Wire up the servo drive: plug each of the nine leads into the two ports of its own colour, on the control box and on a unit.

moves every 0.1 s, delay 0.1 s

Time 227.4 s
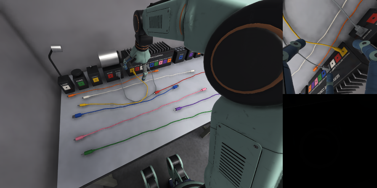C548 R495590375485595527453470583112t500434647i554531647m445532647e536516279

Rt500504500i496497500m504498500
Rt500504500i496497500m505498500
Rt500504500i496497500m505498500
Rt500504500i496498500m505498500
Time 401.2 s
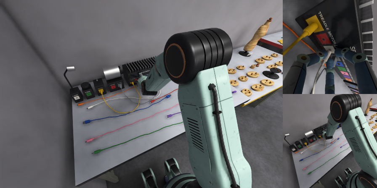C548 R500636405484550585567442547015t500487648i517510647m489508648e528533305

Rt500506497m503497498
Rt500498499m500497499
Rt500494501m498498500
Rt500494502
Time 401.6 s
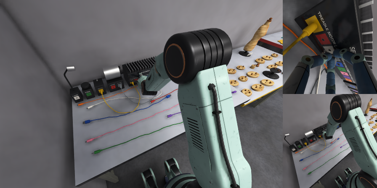C548 R500636405484550585567442546006t500495645i515509647m492507646e528533305

Rt500496502
hold
hold
R502498498499499500500t500499500
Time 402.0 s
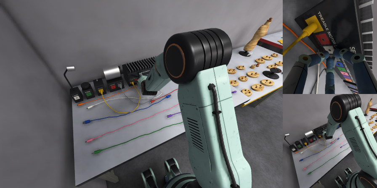C548 R500636405484550585567442546010t500489647i515508647m490506646e528533305

R503497496499497501500
R506495494498494502500
R509494492497492503500
R511494491495489503500
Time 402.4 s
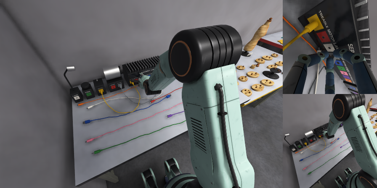C548 R502634403478552583565445552011t500488647i515508647m490506646e530531304

R513495491494487503500
R514498493493487502500
R514500495493487501500
R515500496493486500500
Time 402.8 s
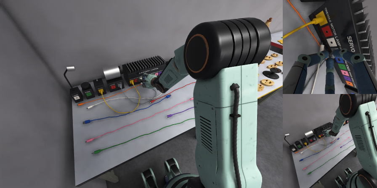C548 R507633399461557572556452568011t500488647i515508647m490506646e537528302

R515500496493486500500
R515502497492486500500
R515504498492486500500
R515504499492487500500
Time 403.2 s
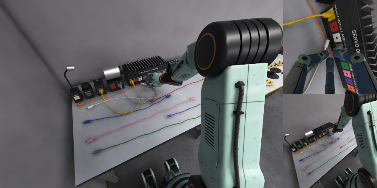C548 R514633398448564556541460582011t500488647i515508647m490506646e543528303

R516504499492487500500
R517506498492488499500
R518508498491489496500
R517511497490489495500
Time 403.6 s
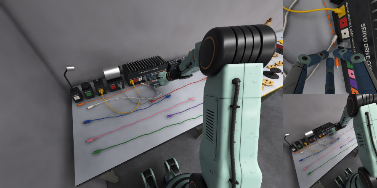C548 R521636396440571538524471593011t500488647i515508647m490506646e548532308

R514514497490490495500
R509514499492493496500
R504511500495495497500
R501508500497497498500
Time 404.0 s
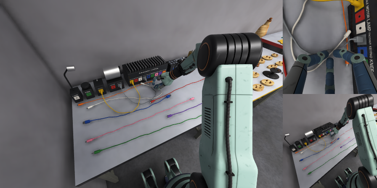C548 R526641395442578521510482598011t500488647i515508647m490506646e551538314

R500506499
hold
hold
hold
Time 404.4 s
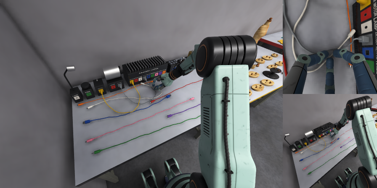C548 R526643395442580518508484598011t500488647i515508647m490506646e552540316

R500501500
R500503500501500500500
R500505500
R500506500
R504505498
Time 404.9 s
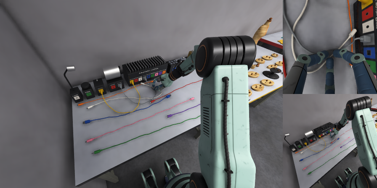C548 R526645395442579519508483598011t500488647i515508647m490506646e552540316

R509502495500499500500
R512501494500498500500
R513501494500498500500
R513501496500498500500
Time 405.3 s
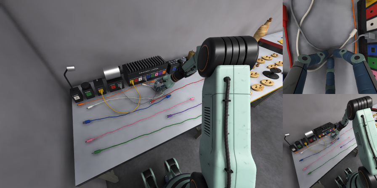C548 R530646393442579518506483598010t500488647i515508647m493506645e553540316

R513500497500498500500
R513501498500497500500
R513501499500495500500
R513501500500495500500
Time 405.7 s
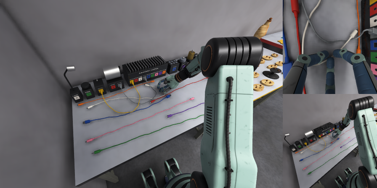C548 R536646392441579516502482598009t500488647i515508647m493506645e556541317

R514501502500496500500
R514501502499495500500
R513500503500495500500
R513500502500495500500
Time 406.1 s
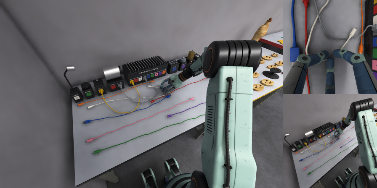C548 R542646392440579511495483598009t500488647i515508647m494506645e559543319

R513500502500495500500
R512501503500496500500
R512501504500496500500
R510501504500496500500
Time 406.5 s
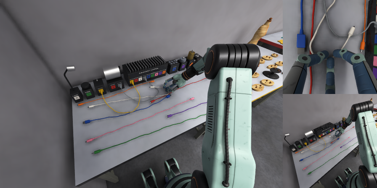C548 R547646393439579507488482598009t500488647i515508647m493506645e562546321

R508500503500497500500
R506499503
R504500502500499500500
R502500501
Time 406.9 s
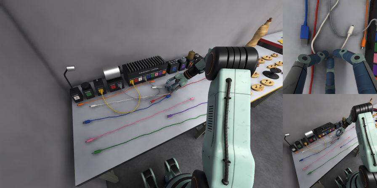C548 R550646394439579504484482597009t500488647i515508647m493505645e565549322

hold
hold
hold
hold
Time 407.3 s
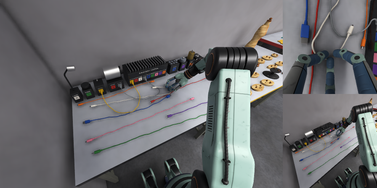C548 R551646394439579504484482597009t500488647i515508647m492506645e565549323

hold
hold
hold
hold
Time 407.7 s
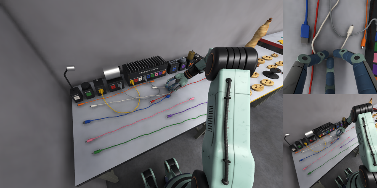C548 R551646394439579504484482597009t500488647i515508647m492506645e565549323

hold
R500498500
R500495500
R500491500500499501500
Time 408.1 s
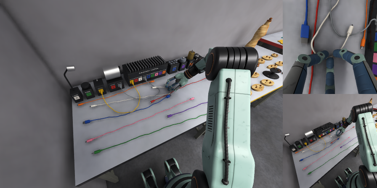C548 R551645394439579504484482597010t500488647i515508647m491506646e565549322

R498489500501497502500
R493490500503494505500
R487492501505492508500
R482494503505491510500
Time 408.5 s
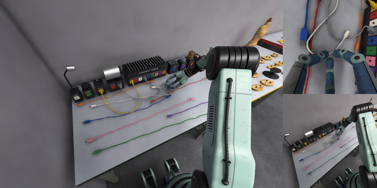C548 R548641394435576503479478595011t500488647i515508647m490506646e565549322

R478496504504490510500
R477497504504490509500
R478499504504490509500
R477501503504489509500
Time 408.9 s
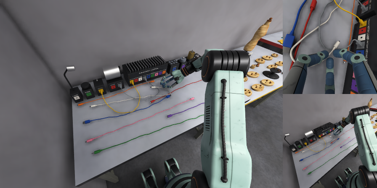C548 R539639396425566497469469590011t500488647i515508647m490506646e564553325

R477503503504490509500
R481505502503492507500
R486505502502494506500
R491504501501496504500
